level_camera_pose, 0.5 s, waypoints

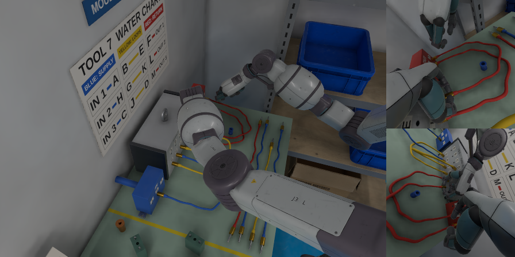R 149 854 995, -14 89 43, -91 5 -40, 12, tips 24 35 133, 26 81 135, 9 54 93. L 25 927 868, -7 98 -16, -21 -17 -96, 0, tips 25 -43 134, 27 -71 136, 9 -56 79. Base. Camera 961, 0 73 68, 100 0 0
R537713499486589543409505460012t500500500i500500500m500500500 L506732467493598484479483404000t500500500i500500500m500500500 B500500500

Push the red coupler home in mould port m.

Ri500501500 L504732467493598484478483404000t501486493i503514492m500500499
